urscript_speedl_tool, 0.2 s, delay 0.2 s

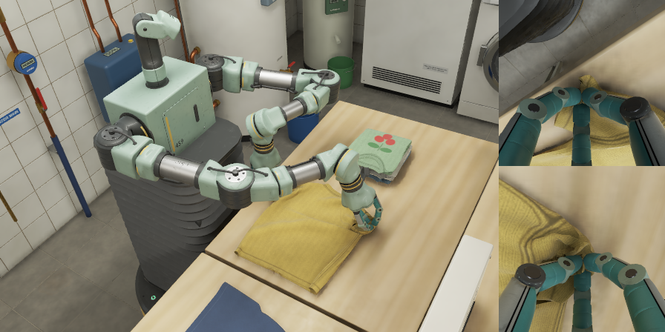R 241 1072 952, 35 93 -8, 53 -27 -80, 3, tips 0 -8 148, 8 5 148, -8 6 148. L -44 1079 1145, 0 100 0, 63 0 78, 3, tips 0 9 147, 7 -5 148, -9 -6 147. Base. Camera 1900, -6 65 75, 100 9 0

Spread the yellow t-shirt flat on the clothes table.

speedl(in_tool([0.006, 0.005, -0.011, 0.00, 0.00, 0.00]), a=5) # right
rq_move(179) # right
set_thumb([0.000, -0.042, 0.002]) # right
set_index([0.040, 0.023, 0.003]) # right
set_middle([-0.036, 0.021, 0.003]) # right
speedl(in_tool([0.000, 0.000, 0.000, 0.00, 0.00, 0.00]), a=5) # left
rq_move(255) # left
set_thumb([0.000, 0.000, 0.000]) # left
set_index([0.000, 0.000, 0.000]) # left
set_middle([0.000, 0.000, 0.000]) # left
set_base([0.000, 0.000, 0.00])
